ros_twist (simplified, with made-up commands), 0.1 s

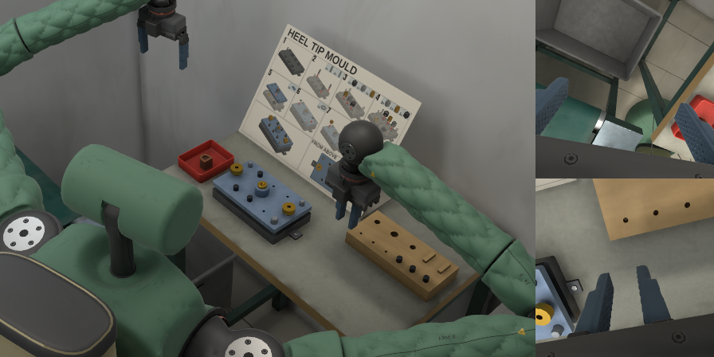R 561 -174 101, 0 1 -100, -24 -97 -1, 26. L 719 438 183, 1 0 -100, 0 -100 0, 110. Camera -594 -631 1283, 65 37 -66, 54 -84 6

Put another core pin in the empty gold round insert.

right_twist: {linear: {x: 0.031, y: -0.210, z: -0.002}, angular: {x: 0.00, y: 0.00, z: 0.00}}
right_gripper: {position: 0.026}
left_twist: {linear: {x: 0.000, y: 0.000, z: 0.000}, angular: {x: 0.00, y: 0.00, z: 0.00}}
left_gripper: {position: 0.110}
